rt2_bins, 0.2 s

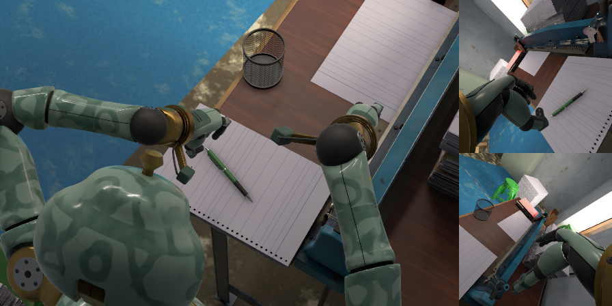R 444 -94 340, 0 0 -100, 100 0 0, 81, tips 13 -10 103, 18 89 104, 3 90 105. L 408 131 159, 0 1 -100, -97 26 0, 11, tips 14 -22 90, 15 -54 90, 5 -37 61. Camera -34 -206 1309, 35 23 -91, 54 -84 -1

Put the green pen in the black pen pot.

0 128 128 128 128 128 128 0 128 128 128 128 128 128 128 128 128 131 114 97 126 129 121 209 129 127 128 128 127 128 128 128 128
